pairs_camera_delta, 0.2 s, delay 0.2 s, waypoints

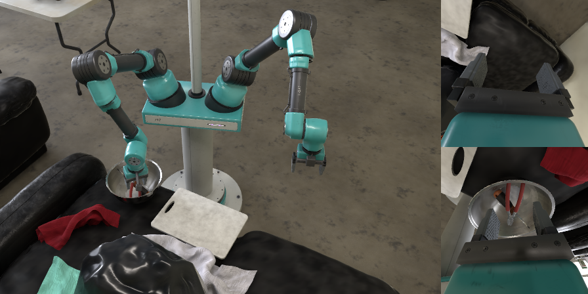R -374 156 1817, -15 67 73, -89 23 -39, 63. L 330 81 1568, -1 73 69, 99 9 -8, 94. Camera 2057, 1 -73 -69

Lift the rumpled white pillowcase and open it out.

R: position x=+53 y=+71 z=-77 rotation rx=+1.7 ry=-30.7 rz=-37.5 grip=-3 | L: position x=+0 y=+0 z=+0
